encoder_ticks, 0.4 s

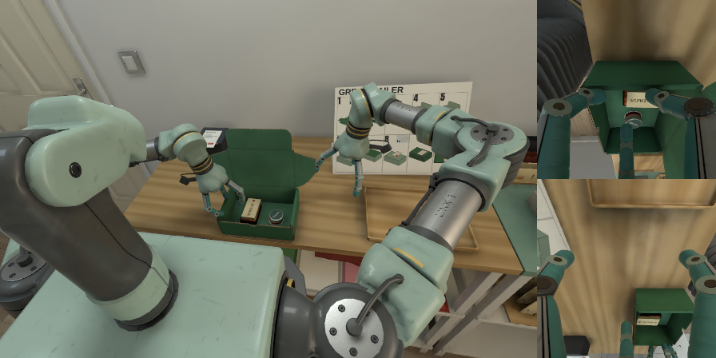R joints 99 40 -103 85 -103 92 44, 562 -224 926, 0 17 -99, -87 49 8, 141, tips 0 -78 147, 68 39 147, -68 39 146. L joints 82 40 -84 117 -122 95 78, 439 109 893, 3 -24 -97, 86 50 -9, 57, tips 0 35 146, 30 -20 146, -33 -19 147. Torso joints 324. Base. Camera -69 -185 1506, 70 21 -69, 19 -98 -11
3173,2508,881,3012,878,3091,2553,141,0,-78,147,68,39,147,-68,39,146,2983,2504,1090,3384,655,3134,2940,57,0,35,146,30,-20,146,-33,-19,147,324,0,0,2048

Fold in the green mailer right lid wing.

3174,2558,898,3211,844,3071,2724,141,0,-78,147,68,39,147,-68,39,147,2970,2504,1087,3370,666,3126,2924,68,0,45,149,39,-17,147,-33,-19,147,323,0,0,2048
